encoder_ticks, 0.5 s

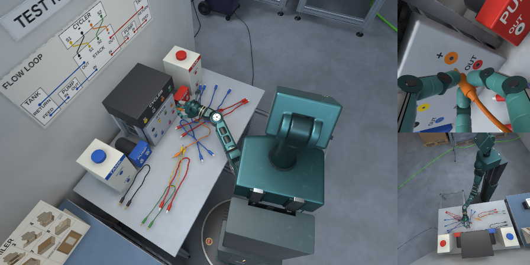R joints -37 18 85 85 -36 101, 468 468 978, 25 81 -53, -14 -51 -85, 10, tips 0 -13 150, 11 7 150, -12 7 150. Torso joints 692. Base. Camera -247 103 2055, 47 18 -86, 25 -97 -6
1624,2258,3015,3017,1638,3197,10,0,-13,150,11,7,150,-12,7,150,692,0,0,2048

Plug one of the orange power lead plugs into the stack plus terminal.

1607,2297,2942,3065,1656,3134,10,-1,-10,149,-17,1,132,18,1,131,692,0,0,2048
